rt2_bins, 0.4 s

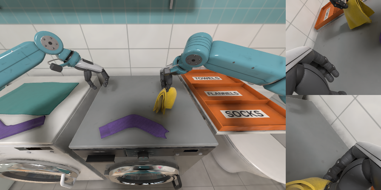R 587 -105 123, 0 0 -100, 96 29 0, 3, tips 9 30 124, 21 45 124, 5 51 127. L 600 214 125, 0 0 -100, -53 85 0, 31, tips 15 -23 124, 21 -70 125, 4 -70 126. Base. Head 0 40. Camera 209 0 395, 76 0 -65, 0 -100 0

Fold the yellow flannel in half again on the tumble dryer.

0 138 144 113 128 128 128 254 128 128 128 128 128 128 128 128 128 128 128 128 128 128 128 171 128 128 128 128 128 128 128 128 128 128 128 128 128 128
